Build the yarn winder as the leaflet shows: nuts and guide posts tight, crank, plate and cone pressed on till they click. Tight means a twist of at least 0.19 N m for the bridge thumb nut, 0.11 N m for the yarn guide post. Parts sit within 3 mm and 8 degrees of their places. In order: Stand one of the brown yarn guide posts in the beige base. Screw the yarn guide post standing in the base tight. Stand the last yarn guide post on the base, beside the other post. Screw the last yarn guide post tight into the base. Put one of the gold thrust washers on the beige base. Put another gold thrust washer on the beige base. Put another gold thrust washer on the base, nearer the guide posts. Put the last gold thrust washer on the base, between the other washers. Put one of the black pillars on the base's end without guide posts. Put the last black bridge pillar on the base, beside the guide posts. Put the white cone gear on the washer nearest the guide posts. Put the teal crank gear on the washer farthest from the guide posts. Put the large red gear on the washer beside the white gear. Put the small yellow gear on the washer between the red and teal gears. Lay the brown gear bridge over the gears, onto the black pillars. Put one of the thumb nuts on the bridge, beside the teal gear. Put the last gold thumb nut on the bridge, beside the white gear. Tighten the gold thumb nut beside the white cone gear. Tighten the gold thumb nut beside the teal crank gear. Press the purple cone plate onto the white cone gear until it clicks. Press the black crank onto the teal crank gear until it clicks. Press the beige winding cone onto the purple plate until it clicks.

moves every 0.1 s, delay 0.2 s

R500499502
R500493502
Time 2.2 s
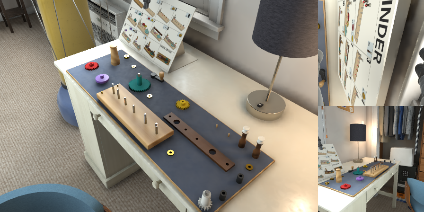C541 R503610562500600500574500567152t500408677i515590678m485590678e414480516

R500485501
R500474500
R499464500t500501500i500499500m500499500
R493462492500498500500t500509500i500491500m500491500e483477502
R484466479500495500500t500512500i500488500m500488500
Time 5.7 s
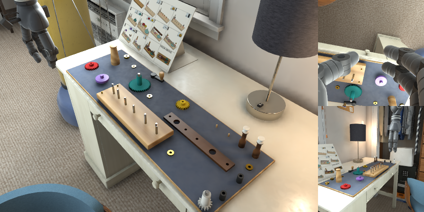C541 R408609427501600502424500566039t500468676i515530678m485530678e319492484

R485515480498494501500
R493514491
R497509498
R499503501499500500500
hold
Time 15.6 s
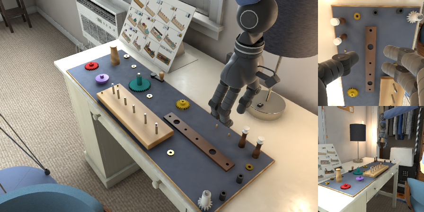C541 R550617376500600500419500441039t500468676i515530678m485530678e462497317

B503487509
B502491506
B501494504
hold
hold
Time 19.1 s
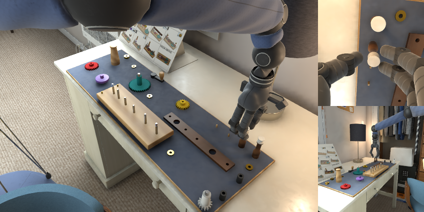C541 R568649393500600500424500435023t500477677i515523678m485523678e482522336

Rt500505500i500495500m500495500
Rt500505500i500495500m500495500
Rt500505500i500495500m500495500
Rt500501500i500499500m500495500
Rm500495500
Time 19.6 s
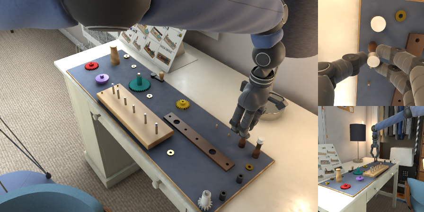C541 R568649393500600500424500435010t500484677i515517679m485516678e482522336

R499495500i500500499m500494500
R499491500m500494499
R498486501t500503499i500498499m500499499
R498483501t500506498i500496499m500498499
R498487500t500508497i500493498m500497498
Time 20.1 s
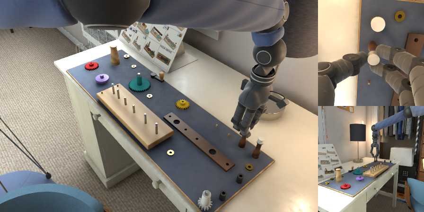C541 R568647393500600501424500435006t500484677i515517678m485509678e482520335

R498495499500500500500
Rt500504498i500496499
Ri500496499
Rm500498500
hold
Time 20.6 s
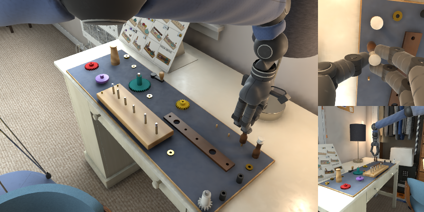C541 R568644393500600501424500435002t500488676i515515678m485508677e482519334

R495494503500498500500
R488488508500495500500
R478486515500490500500
R466490522500485500500
R458494527499479500500e498490499
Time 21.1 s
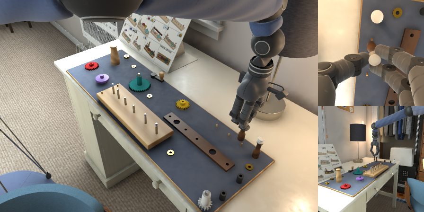C541 R564641396500600501429500429002t500487676i515515678m485508677e481516332

R455494530499475500500e498488501
R453494532500472501500t500505498i500495498m500498499e499488504
R453495531500469501500t500506498i500494498m500497499e500492505
R452495531499467501500m500497498e501502503
R452494531499467501500e502505504
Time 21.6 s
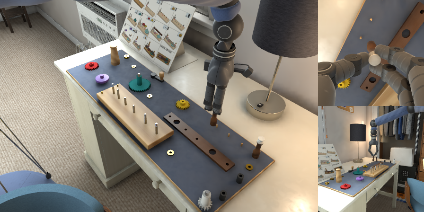C541 R540639411500600499470500405001t500488676i515515678m485508677e479509331

R452494530499466501500e502497509
R453494531500465501500m500497499e502491515
R453495530500464501500e501488516
R453495530499464501500e502490518
R453495530499464500500e502490519
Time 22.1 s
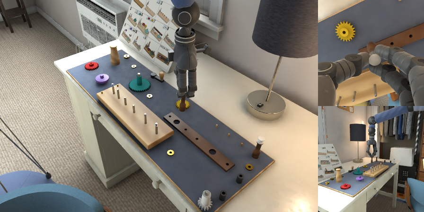C541 R515636427501600498534498406001t500488676i515515678m485507677e479505336

R453494531500464500500e502490521
R453494531500465500500e502491523
R453494531500466501500e502492526
R453495531500467501500e501491528
R453495530500469500500
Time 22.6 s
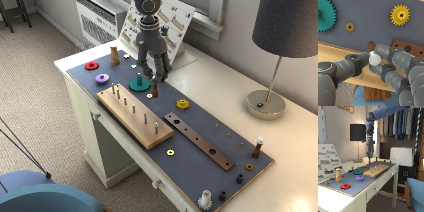C541 R493634442503600498581496442001t500488676i515515678m485507677e480500346

R453494530500471500500
R453494530500473500500
R456496528500477500500
R461499525500482500500e500497529
R471504518501488501500t500505498i500495498m500498499e500501522
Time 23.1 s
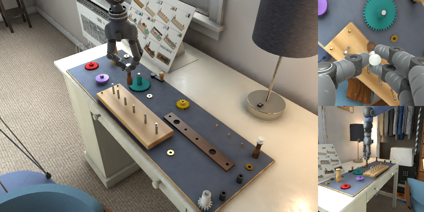C541 R468632458505600500600495494001t500488676i515515678m485507677e480494363

R484511510501493501500t500504499i500496499m500499500
R493512503t500505498i500495498
R498506500500500500500t500504499i500496499
hold
hold
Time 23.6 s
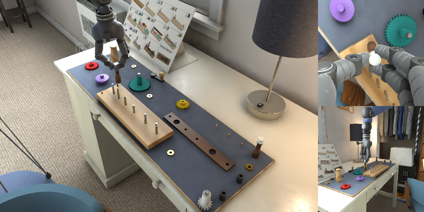C541 R458637465504600501599496510001t500488676i515515678m485508677e480495374

Rt500504498
R497500500
R494503499
R493505499
R496505500
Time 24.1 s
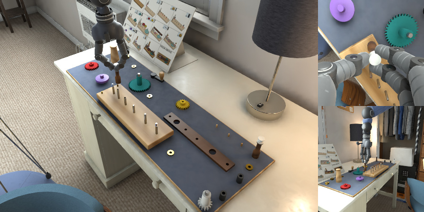C541 R457637465504600501599495509001t500488676i515515678m485508677e481495375

R498505500
R499506500
R498505501
hold
R498499501
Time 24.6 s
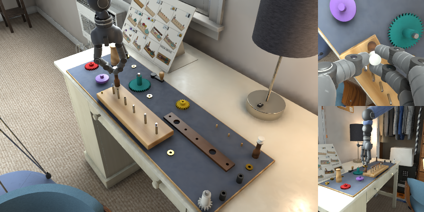C541 R457641465504600501599495509001t500488676i515515678m485508677e481498376

Rt500505498i500494498m500498499
Rm500497499
Rt500506498i500493498
R498500501m500496499
R499501502500510502500
R500501504500527504500
R501501505500540505500e504514494
R501501504500544503500e503512496
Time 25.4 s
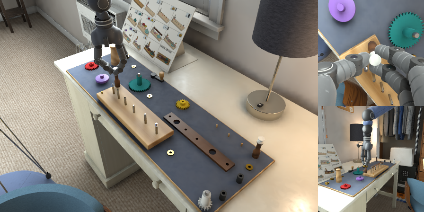C541 R457641465503600500600497498000t500488676i515515678m485507677e482500375

R501501504500544501500
R501501503500545500500
R501501503500545500500
R501501503500544500500e503512496
R501501502500545500500
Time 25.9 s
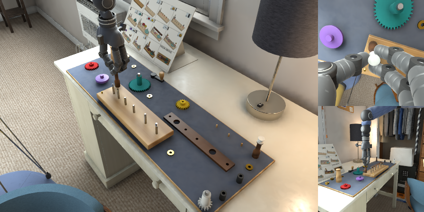C541 R457641466500600500568500427000t500487677i515514678m485507677e483506373

R502501501500545500500
R502501501501545500500e503513492
R502501500501545500500
R501501500500545500500
R501501500500545500500e501511498
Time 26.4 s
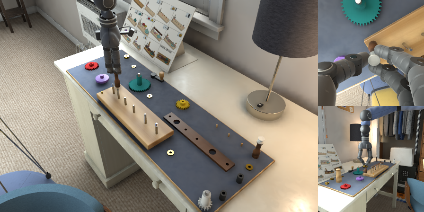C541 R458641466499600500500500400000t500487677i515514678m485507677e484510372

R501501500500545500500
R501501499500545500500
R500502498500544500500t500508497i500495499m500498499
R500501498500544499500e501507497
R499501498500545499500e499492501
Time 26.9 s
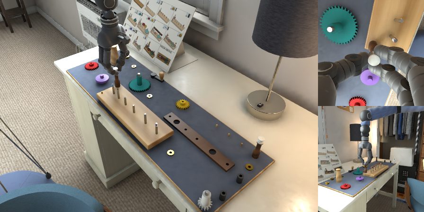C541 R459641466499600501427500432000t500487677i515514678m485507677e485515370

R498502498500545500500e499493500
R498502498500545500500
R498501498500545500500e501509496
R497501498500545500500
R497501498500545500500e500502498
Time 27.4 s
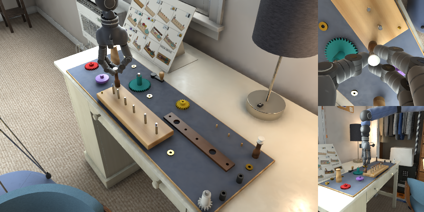C541 R459641465500600500401500516000t500487677i515514678m485506677e485515369

R496501499500544500500e499493501
R496502499500544500500e499497502
R496502499500544500500e501506497
R496502499500545500500t500509496i500497499m500499500e502512495
R495502500500545500500e502513497
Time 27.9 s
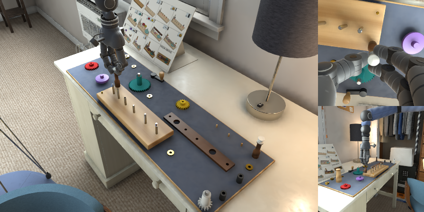C541 R459641464500600500445500583000t500487677i515513678m485506677e485514369

R495501501500545500500e500503501
R495501501499544500500e499493504
R495501501499544500500e500498502
R495501502500544500500e501506499
R496501502500545500500e502511497
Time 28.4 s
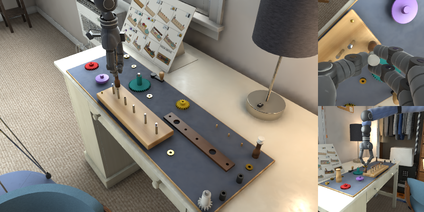C541 R458641464500600500516500599000t500487677i515513678m485506677e485514369

R496501502500535500500e502510497
R497501503500517500500e501506500
hold
hold
Rt500507497i500498500m500499500
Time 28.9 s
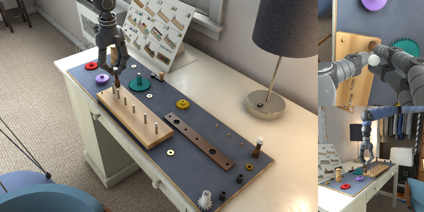C541 R458641464500600500572500570000t500487677i515513678m485506677e486516368

Rt500502499i500499500m500499500
Rt500499500i500501500m500501500
Rt500498500i500502500m500503500
R497501502t500497500i500504500m500505500
Rt500496500i500506501m500506501
Rt500493500i500509501m500515502
Rt500495500i500509501m500517503
Ri500505500m500519503
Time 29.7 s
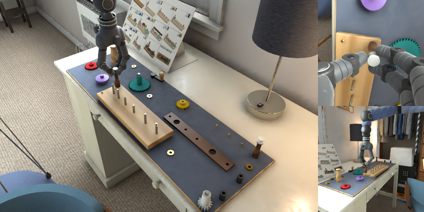C541 R458642464500600499572500569010t500481677i515519678m485508675e486516369

Ri500498500m500511502
R499499500500497500500m500500501
R500499499500483500500m500496500
R500498499500467500500m500495500
R500498500500460500500e499493500
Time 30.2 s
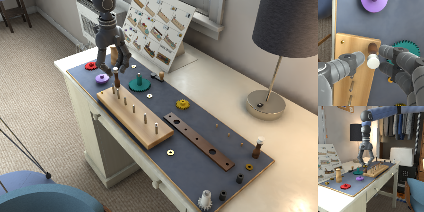C541 R457642465500600499564500577021t500478677i515521678m485523678e486516369

R500499500500459500500
R500499501500458500500e498491503
R500499500500458500500
R500498501500458500500
R500498500500458500500e498493503
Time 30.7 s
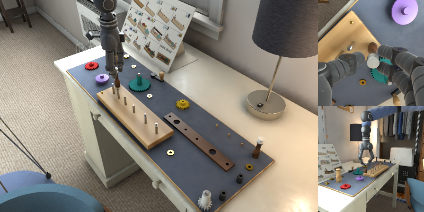C541 R458642464500600500500500600020t500478677i515520678m485521678e485512370

R500499501500458500500
R500499501500458500500
R500499501500459500500e498492503
R500498502500459499500
R499498502500458499500
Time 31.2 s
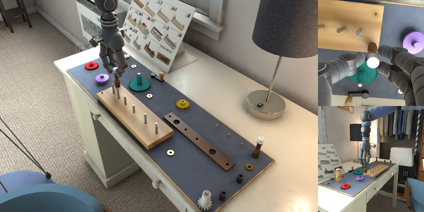C541 R459642464500600500424500565020t500478677i515520678m485521678e484507372

R499499501500458500500e498493503
R499499502500458500500
R499498502500458500500e498491504
R498499502500458500500
R498499502500458500500e498492504
